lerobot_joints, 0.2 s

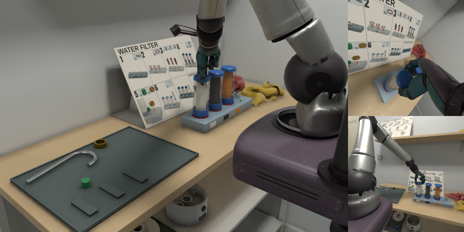R joints -26 33 -57 115 27 15 12, 483 -211 177, 0 1 -100, 57 -82 0, 48, tips 14 14 124, 24 78 125, 6 78 125, -10 43 56, -22 42 51. Torso joints 754. Base. Camera -124 648 484, 60 -70 -39, -76 -65 0
{"j1.pos": -26.0, "j2.pos": 32.8, "j3.pos": -57.2, "j4.pos": 115.5, "j5.pos": 27.0, "j6.pos": 14.5, "j7.pos": 12.0, "grip.pos": 50, "thumb_x.pos": 13.8, "thumb_y.pos": 14.3, "thumb_z.pos": 124.4, "index_x.pos": 23.9, "index_y.pos": 77.7, "index_z.pos": 125.1, "middle_x.pos": 6.0, "middle_y.pos": 77.6, "middle_z.pos": 125.2, "ring_x.pos": -10.0, "ring_y.pos": 42.6, "ring_z.pos": 56.0, "little_x.pos": -21.9, "little_y.pos": 42.0, "little_z.pos": 50.6, "t1.pos": 754.3, "forward.pos": 0.0, "left.pos": 0.0, "turn_left.pos": 0.0}

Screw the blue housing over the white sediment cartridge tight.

{"j1.pos": -30.5, "j2.pos": 36.7, "j3.pos": -62.1, "j4.pos": 114.2, "j5.pos": 27.0, "j6.pos": 18.0, "j7.pos": 18.2, "grip.pos": 35, "thumb_x.pos": 18.1, "thumb_y.pos": 51.1, "thumb_z.pos": 114.3, "index_x.pos": 21.7, "index_y.pos": 59.8, "index_z.pos": 121.5, "middle_x.pos": 5.9, "middle_y.pos": 58.5, "middle_z.pos": 119.2, "ring_x.pos": -10.4, "ring_y.pos": 42.1, "ring_z.pos": 56.6, "little_x.pos": -21.5, "little_y.pos": 42.0, "little_z.pos": 50.5, "t1.pos": 754.4, "forward.pos": 0.0, "left.pos": 0.0, "turn_left.pos": 0.0}
